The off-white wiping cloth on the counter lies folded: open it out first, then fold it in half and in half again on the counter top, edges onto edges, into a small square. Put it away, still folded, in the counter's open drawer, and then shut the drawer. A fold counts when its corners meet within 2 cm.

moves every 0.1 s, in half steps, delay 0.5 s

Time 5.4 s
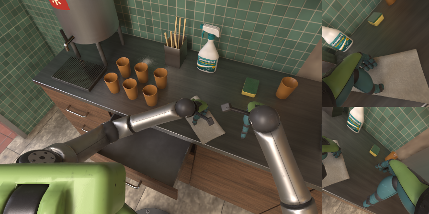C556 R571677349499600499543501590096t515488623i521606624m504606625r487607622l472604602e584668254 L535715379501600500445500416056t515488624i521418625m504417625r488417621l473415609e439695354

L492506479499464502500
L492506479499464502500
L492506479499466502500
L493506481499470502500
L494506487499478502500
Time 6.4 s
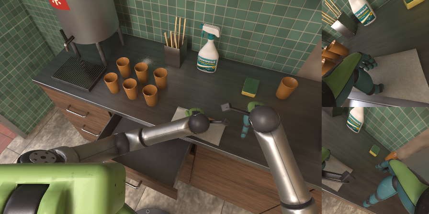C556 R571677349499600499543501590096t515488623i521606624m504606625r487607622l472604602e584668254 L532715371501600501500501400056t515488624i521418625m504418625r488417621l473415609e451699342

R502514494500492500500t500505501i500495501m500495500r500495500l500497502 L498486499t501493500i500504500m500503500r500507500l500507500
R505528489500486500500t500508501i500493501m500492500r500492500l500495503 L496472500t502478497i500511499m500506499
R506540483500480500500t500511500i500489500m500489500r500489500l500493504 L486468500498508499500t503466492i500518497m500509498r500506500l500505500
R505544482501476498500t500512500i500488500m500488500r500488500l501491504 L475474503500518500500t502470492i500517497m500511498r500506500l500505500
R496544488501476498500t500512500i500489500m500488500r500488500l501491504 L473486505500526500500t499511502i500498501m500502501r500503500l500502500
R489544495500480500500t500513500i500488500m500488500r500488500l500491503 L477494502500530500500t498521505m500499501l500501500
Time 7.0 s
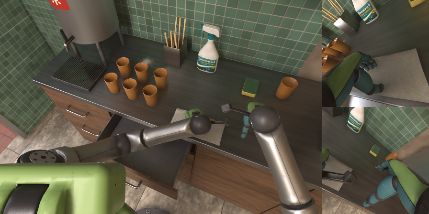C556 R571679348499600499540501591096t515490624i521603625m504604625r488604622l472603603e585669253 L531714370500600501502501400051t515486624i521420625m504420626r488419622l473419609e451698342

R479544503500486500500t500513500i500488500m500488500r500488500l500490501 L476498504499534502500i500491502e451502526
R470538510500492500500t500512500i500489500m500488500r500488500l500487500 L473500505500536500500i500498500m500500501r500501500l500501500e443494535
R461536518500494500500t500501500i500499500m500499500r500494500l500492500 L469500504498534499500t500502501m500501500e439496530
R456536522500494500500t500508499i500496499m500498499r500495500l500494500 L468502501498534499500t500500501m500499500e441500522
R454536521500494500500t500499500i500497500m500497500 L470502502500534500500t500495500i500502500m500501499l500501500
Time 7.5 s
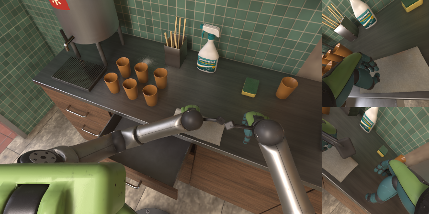C556 R571690345500600500521500598063t515508624i521586626m504587625r488586622l473590609e585673244 L526709371500600501484501401027t516471623i521430625m504428625r488427622l473425609e444699347

R453534522t500503500i500495500r500495500l500495500 L469502504500534500500t500499500i500501500m500501500r500501500l500501500
R453534522502496501500t500503500i500496500m500496500 L469502504498534499500t500495499i500502500m500502500l500501500
R456534522502494501500t500504500i500496500m500495500l500497500 L469502504498534499500t500501500i500500501r500501500l500501500
R462530519500494500500t500504500 L473502505500528500500t500497500i500501500
R472522515t500507499i500496500m500498500 L479502503500522500500t500502500i500500501
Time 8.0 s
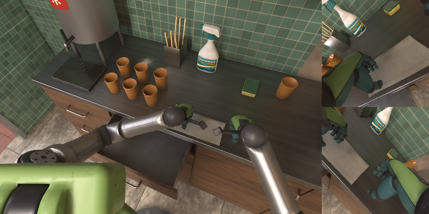C556 R560701349500600500515500599042t515519624i521575625m504577625r488575622l473577609e581679247 L518709372500600501452500412035t515478624i521428625m504427625r488428622l473425609e428698354

R486512508t501517496i500491498m500496499 L489500503i500500499
R494504501t500502500i500499500m500499500 Lt500502500i500499500
Rt500495501i500503500
L500500500
R500500500m500501500 L500502500
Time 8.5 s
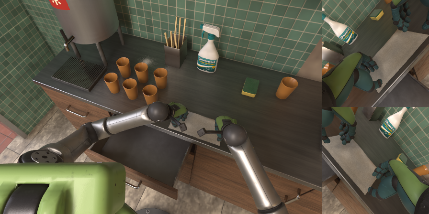C556 R549709354500600500510500599032t515523624i521570625m504571625r488571622l472573609e576684253 L510710373500600500429500429030t515475624i521430625m504429625r488429621l472427609e414697357

R496508500500498500500 L498508499i500501500
R489518498 L496516500
R488524497 L493520500
R490526496 L496520500
R495522497 L498514499
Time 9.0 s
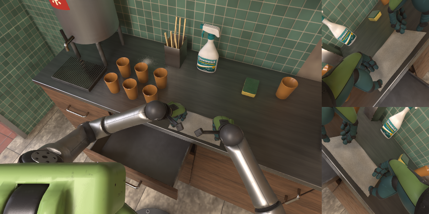C556 R548709354500600500510500599031t515524624i521570625m504570625r488571622l472573609e575684253 L510710373500600500429500430032t515477624i521429625m504429625r488429621l472427609e414697357

R498514499 L500510500
R500506500
R500502500
hold
hold
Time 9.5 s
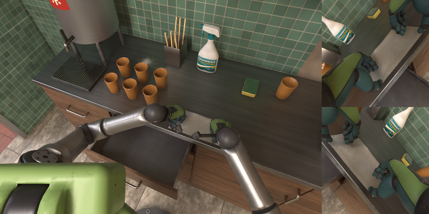C556 R546715354500600500510500600032t515523624i521570625m504570625r488571622l472573609e574687252 L509714373500600500429500430032t515477624i521430625m504429625r488429621l472427609e411698355

R500500500
L500502500
R500502500
R500504500 L500504500
hold
R500502500 L500504500
R500502500
hold
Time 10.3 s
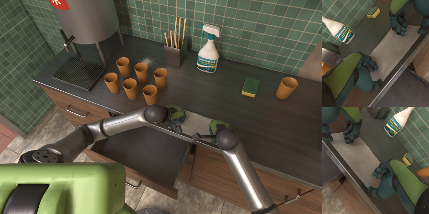C556 R546716354500600500510500600032t515523624i521570625m504570625r488571622l472573609e574688252 L509715373500600500429500430032t515477624i521430625m504429625r488429621l472427609e411698355

hold
hold
hold
R500502500 Li500499500m500501500
Lt500500501
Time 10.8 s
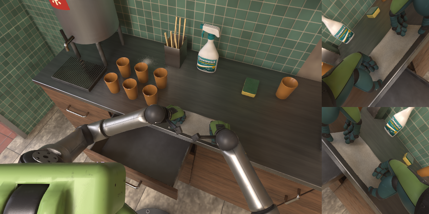C556 R546717354500600500510500600032t515523624i521570625m504570625r488571622l472573609e574688251 L509715373500600500429500430032t515477624i521430625m504429625r488429621l472427609e411699355

R500504500 L500504500
hold
R500504500 L500502500
Lt500501500
Ri500500501
hold
Rm500501501
Ri500499500r500499500 Lt500499500l500501500
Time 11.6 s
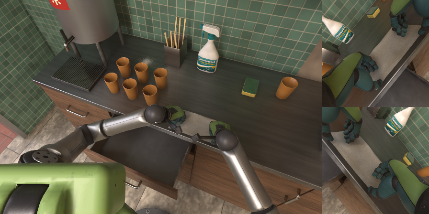C556 R546718354500600500510500600032t515523624i521570625m504570625r488571622l472573609e573688251 L509715373500600500429500430031t515476625i521430625m504430625r488429621l472427609e411699355

R501504503t500501500i500498500r500495500l500495500 Lt500498499i500501500r500505500l500505500
Rt501510498i500494498m500498499r500493500l500493500 L503502502t501490498i500504500m500502500r500506500l500506500
R501502506t501518496i500490498m500496499 L504502505t501482495i500508498m500504499
R501502506t502521494i500489497m500495498 L504502505t502479494i500510497m500505498
R501502506i500491498m500495499r500498500l500498500 L505502503t501484495i500509498m500505499r500502500l500502500
R501502506t501509497i500494498m500495499r500497500l500497500 L505500503i500506499r500503500l500503500
R500500507t500504499i500496499r500497500l500497500 L504500505m500503500l500503500
R498500506t500504499i500495499m500497500r500497500l500497500 L504502505t500496499i500504499m500503499r500503500l500503500
R500502504t500505499m500498500r500497500l500497500 L505502503i499505499m500503500r500503500l500503500
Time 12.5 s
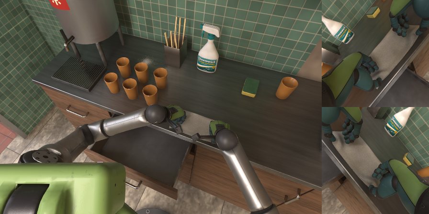C556 R546718355500600500510500600015t516535622i521563624m504567624r488564622l472567609e573688252 L509716373500600500429500430015t516464622i521435624m504433624r488434621l472432609e411698355

R501502506i499494499m500498500l500497500 L505502503t500495499m500503500
R500502507t500507498i499493498m500497500r500497500l500497500 L504504505i500506499r500502500l500502500
R500504507 L503504507t501494498m500503499r500502500l500502500
Rt500508497i500492498m500497500r500498500l500498500 L502502504t501493498i500507498m500503500r500503500l500502500
R501504503r500498500l500498500 L502502504l500502500
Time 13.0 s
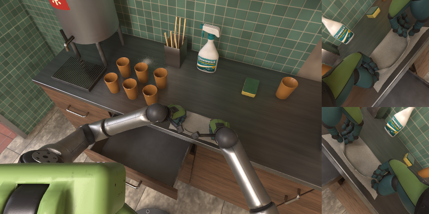C556 R546718356500600500510500600001t517544620i521558623m504561623r488561622l472563609e573688253 L511716374500600500429500430000t517454619i521441623m504438623r488438621l472436609e413698355

R501502503t500509497 Lt501492497i499507498l500502500
Ri500491497m500498499r500498500l500498500 Lt501492497i499508498m500502500r500502500l500502500
Rt500510497 L500504500m500502499
Ri499490497m500498500 Lt501491496i500509497m500502499l500502500
Rt500510496m500498500r500499500 Lt501490496i500509497m500502499r500501500
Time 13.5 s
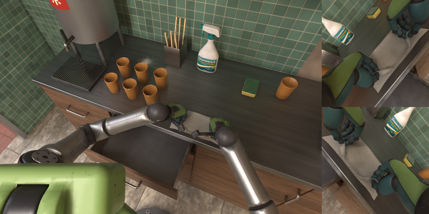C556 R546718358500600500510500600000t517543620i521557624m504558623r488557622l472559609e572688255 L512716375500600500429500430000t517454620i521441624m504442623r488442622l472440609e413698355

Rt500511496m500497500r500499500l500499500
Ri500489496m500497499r500498500l500498500
Rt501512495 Lm500502500r500501500
Ri500488496m500497499
Ri499488496r500499500
Lt501490496i499510497m500502499l500501500
Rt500513495l500499500
R498504492r500499500 L497504493t501489496
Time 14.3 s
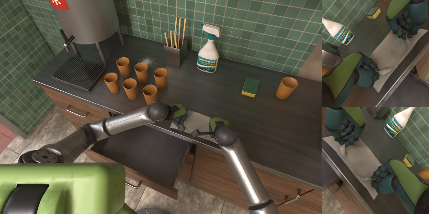C556 R546718358500600500510500600000t517544622i522557625m504556624r488553622l472555609e572688255 L512716376501600500429501430000t516454621i521442625m504444624r488445622l472443609e413698355

R493504484i499488496m500497499 L492504486m500502499r500501500
R488504474 L486504477i500511496m500503499
R484504469t501513494i499487495r500499500l501499500 L485504472t501489495l501501500
R484504466t501514494i499486495m501496498 L484504469r500501500
R485504467 L483504468499502502500t501488495
R488504471 L485504472
R489504476m500496499 L489504476
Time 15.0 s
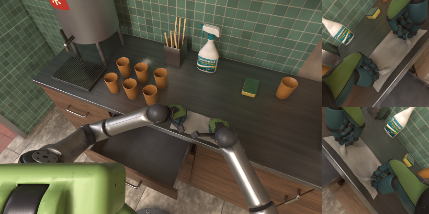C556 R545717355500600500510500600000t517543622i521557626m504555624r488552622l472554609e573688253 L511715373501600500429501430000t516454621i520441625m504444624r488446622l472444609e412699354

R493504484498502499500 L492504486m501503499
hold
R499504497t501515494r500499500l500499500
Li499512496
hold
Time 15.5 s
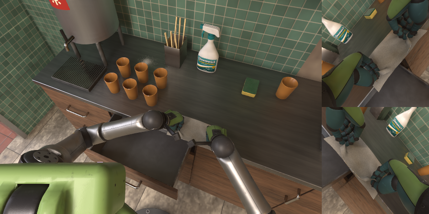C556 R541717347500600501510499600000t517543622i521557626m504555624r488551622l473553609e573690247 L507715365501600500428501431000t516454621i521441625m504445624r488447622l473445609e409701352

hold
Ll500501500
Rm500496498 Lr500501500
hold
R500500500 L500498500
R500492500 L499492502
R502482501 L501482503
R501474503 L501474503
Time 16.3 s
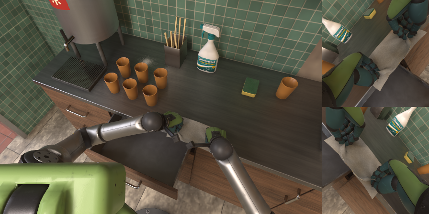C556 R541717347500600500510500599000t517544622i522557626m504555625r488550622l473552609e573690247 L507715365500600500428500431000t516454621i520441625m504445624r488447622l473445609e409701352

R501476503 L502474504
R501480503 L502480504
R502486501 L502486501
hold
hold
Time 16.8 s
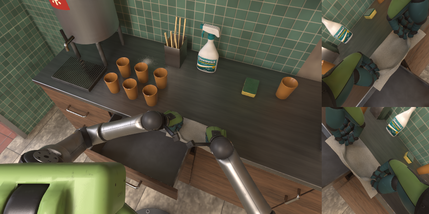C556 R541715347500600500510500599000t517544622i522557626m504554624r488550622l473552609e574689248 L507713365500600500428500431000t516454621i520441625m504445624r488448622l473446609e411700353

hold
hold
hold
hold
hold
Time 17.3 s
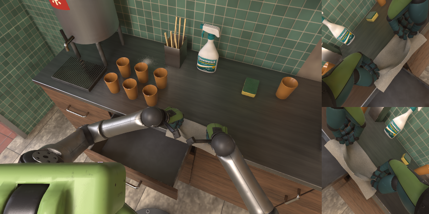C556 R541711347500600500510500599000t517544622i522557626m504554624r488550622l473552609e574688249 L507709366500600500428500431000t516454621i520441626m504445624r488448622l473446609e412699354

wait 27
R510486511 L503486514
R518472523 L505472529
R524464537 L512466545
R529464544 L517466551
R531468552 L521468556
R530476554 L526476556
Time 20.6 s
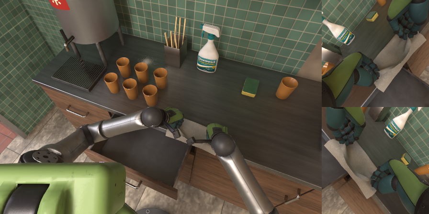C556 R542710348500600500510500599000t517544622i522557626m504554624r488550622l473552609e575687250 L507708367500600500428500431000t516454621i520441626m504445624r488448622l473446609e413698355

R527490555 L526490556
R527504555502500501500 L526504556
R527518555 L526518556
R526526552 L526528552
R521534549 L525536547
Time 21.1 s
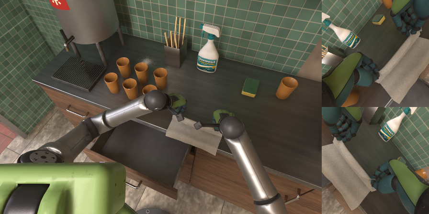C556 R549701361500600499510501599000t517544622i522557626m504554624r488550622l473552609e575681261 L512699380500600500428500431000t516454621i520441626m504445624r488448622l473446609e419692361

R520540543 L521540542
R515542536 L518542535
R509540527 L517540525
R505532518 L511532516
R503522511 L504522509
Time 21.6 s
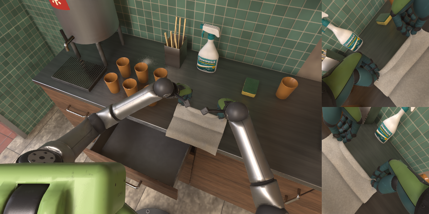C556 R556706375499600500510500599000t517544622i522557626m504554624r488550622l473552609e570680270 L519704395500600499428499431000t516454621i520441626m504445624r488448622l473446609e425690362

R502512508t500509496i499490496m501499499r500503500l499502500 L503514507t500494497i500509497m500501499r500498500l500498500
R501504510t499499500i499496498m500502500r500506500l500506500 L507506507t499504501i500504499m500498501r500494500l500494500
R503500514t499487502i499506499m500510501r500513500l499510500 L511500509t499517503i501494500m500490501r500487500l501492500
R504500517t499491502i499502499m500505501r500507500l500506500 L511500512t499513503i500499500m500495501r500493500l500494500
R508500524t499486502i500508500m500508501r500509500l500507500 L513500520t499516502i501492500m500492500r500492500l500492500
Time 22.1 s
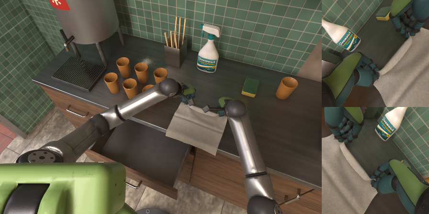C556 R559715382500600500510500599000t516544622i522557626m504554624r488550622l473552609e567681274 L523713401500600500428500431000t516454621i520441626m504445624r488448622l473446609e427690361

R512498529t500490501i500508501m500507501r500508500l500508500 L515500528i500494500m500494500r500494500l499492500
R513500532t500493500m500506500l500508500 L516500531t500506500
R514500530l500506500 L514498530l500496500
R514500530500500500500i500501500 L514498530
R515500528 L514500530
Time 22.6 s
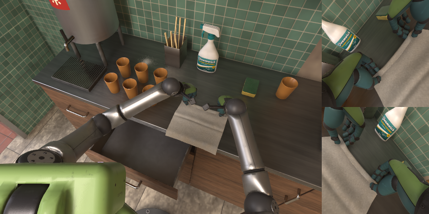C556 R561716387500600500510500599016t515531624i521562625m504562625r488562622l472562609e565680278 L526714406500600500428500431018t515470624i521437625m504437625r488436621l473436609e430689361

R513500527 L515500528
R512498526 L515498526
R507486519 L508488517
R502476504 L501478506e499486509
R499470494 L496470495
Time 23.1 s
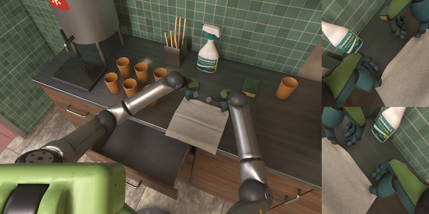C556 R564716395500600500510500599025t515527624i521568626m504567625r488568622l472569609e561675286 L530714413500600500428500431026t515474624i521433625m504432625r488432622l473430609e436685363

R496476491 L495474490
R495484492 L497484493
hold
L500500500
hold
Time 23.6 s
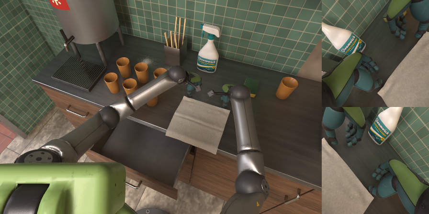C556 R566712398500600500511500599026t515527624i521568626m504567625r488568622l472570609e560672289 L532710416500600500428500431026t515474624i521433625m504432625r488432622l473430609e438681365

R499500497t500498500i500502500m500502500r500502500l500502500e508496495 L499500494t500502500i500498500m500498500r500498500l500498500
R491498477504500500500 L487498475504500498500
R480496452510500499500t500497500i500502500m500503500r500502500l500503500 L474496451507500493500t500502500i500497500m500498500r500498500l500497500
R471496430513500499500t500496500i500503500m500504500r500503500l500504500 L464494430509500489500t500504500i500496500m500497500r500497500l500496500
R466494419515500498500t500497500i500502500m500503500r500502500l500503500 L458494420510500488500t500503500i500497500l500497500
R464494414515500498500t500494500i500505500m500505500r500505500l500505500 L457496414510500488500t500506500i500495500m500495500r500495500l500495500
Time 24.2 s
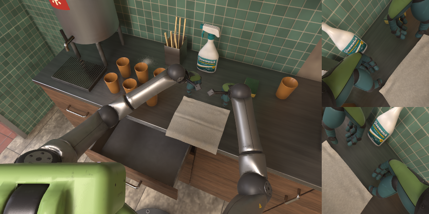C556 R565710397500600500510500599026t515527624i521568626m504567625r488568622l472570609e562671288 L531708415500600500428500431026t515474624i521433625m504432625r488432622l473430609e437681365

R462496410515500498500t500498500i500502500m500502500r500502500l500502500 L456496413511500490500t500502500i500498500m500498500r500498500l500498500
R463500416515500498500t500496500i500504500m500504500r500504500l500504500 L458498417511500490500t500504500i500496500m500496500r500496500l500496500
R466504419514500500500 L460504418509500489500i500498500e438528471
R466506422514500500500 L460506421509500489500
R466510422514500500500 L459508422509500489500
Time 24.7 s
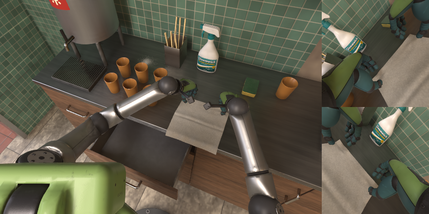C556 R558708381502599512510488599034t515522624i521571626m504572625r488572622l472574609e570683267 L523706399509599508429512431035t515478624i521428625m504428625r488428622l473425609e421693360

R466512422514500500500 L459510422509500489500
R469512426513498499500e498512416 L463512424510500492500
R472510435511498497500e496506427 L468510435509500494500
R477508450510500499500e494506442 L475508449506500494500
R487504473 L485506472503500495500
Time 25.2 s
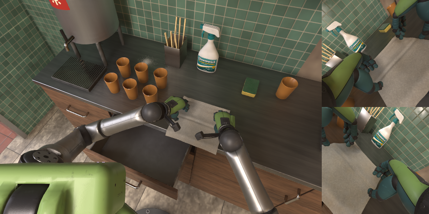C556 R548709359503596526510473596043t515518624i521576626m504576625r488576622l472579609e572692242 L512707377519596519431527433043t515482624i521424625m504424625r488423622l473421609e404701351

hold
R502502501
hold
hold
R500500500 Le498478529
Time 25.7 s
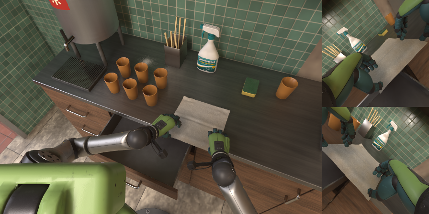C556 R541711342504593537510462592043t515518624i521576626m504576625r488576622l472579609e571695225 L503709360527593526434537435044t515482624i521424625m504424625r488423622l473421609e394706341

Le495458553
L500500500e496452559
Le499452554
Le501452550
Le501456543
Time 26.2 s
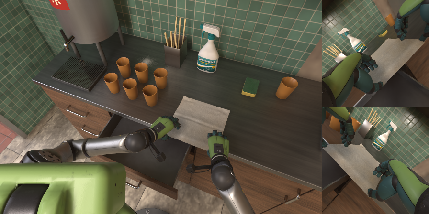C556 R541711342504593537510463592043t515518624i521576626m504576625r488576622l472579609e571695225 L503709360527593526434538435044t515482624i521424625m504424625r488423622l473421609e394705344

hold
hold
hold
Re511488502
Re528468504
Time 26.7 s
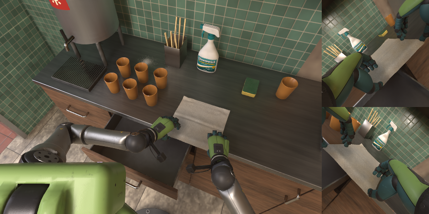C556 R541711342504593537510463592043t515518624i521576626m504576625r488576622l472579609e571695225 L503709360527592526434538435044t515482624i521424625m504424625r488423622l473421609e393692358

R500500500e538456507
Re537452509
Re534452510
R499500502e531454510
Re521468508
